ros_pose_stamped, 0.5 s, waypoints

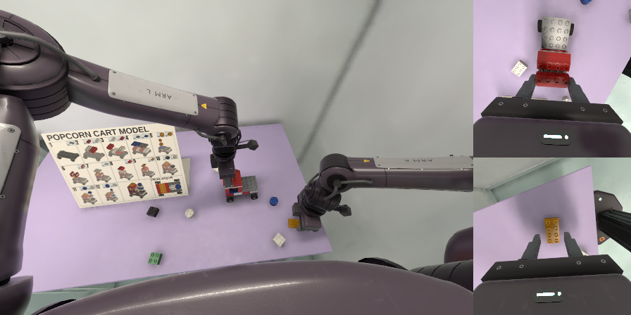R 294 -253 41, 0 0 -100, -97 23 0, 48. L 451 -12 135, 0 0 -100, -100 -2 0, 63. Base. Camera 129 -11 665, 60 -7 -80, -12 -99 0
right_pose: {position: {x: 0.2939, y: -0.2530, z: 0.0413}, orientation: {x: 0.621, y: -0.784, z: 0.000, w: 0.002}}
right_gripper: {position: 0.0479}
left_pose: {position: {x: 0.4508, y: -0.0119, z: 0.1347}, orientation: {x: -0.716, y: 0.698, z: 0.001, w: 0.001}}
left_gripper: {position: 0.0629}
base: {forward: 0.0000, left: 0.0000, turn_left: 0.000}

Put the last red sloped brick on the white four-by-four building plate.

right_pose: {position: {x: 0.2939, y: -0.2528, z: 0.0414}, orientation: {x: 0.621, y: -0.784, z: 0.000, w: 0.002}}
left_pose: {position: {x: 0.4511, y: -0.0132, z: 0.1263}, orientation: {x: -0.714, y: 0.700, z: 0.000, w: 0.001}}
left_gripper: {position: 0.0499}
base: {forward: 0.0000, left: 0.0001, turn_left: 0.000}
